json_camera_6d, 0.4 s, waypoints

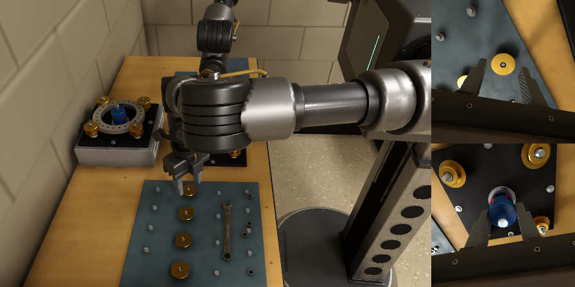R -4 -52 1029, 0 73 68, 3 -68 73, 39. L -71 107 897, -1 73 68, 73 -46 50, 50. Base. Camera 727, 0 -73 -68
{"right": {"position": [-0.004, -0.052, 1.029], "rotation": [-1.000, -0.015, 0.021, 0.026, -0.680, 0.733], "gripper": 0.039}, "left": {"position": [-0.071, 0.107, 0.897], "rotation": [-0.682, -0.501, 0.532, 0.731, -0.460, 0.503], "gripper": 0.050}, "base": [0.000, 0.000, 0.000]}

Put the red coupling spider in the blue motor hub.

{"right": {"position": [-0.005, -0.051, 1.028], "rotation": [-1.000, -0.010, 0.015, 0.018, -0.681, 0.732], "gripper": 0.000}, "left": {"position": [-0.071, 0.107, 0.898], "rotation": [-0.682, -0.501, 0.532, 0.731, -0.462, 0.502], "gripper": 0.050}, "base": [0.000, 0.000, 0.000]}
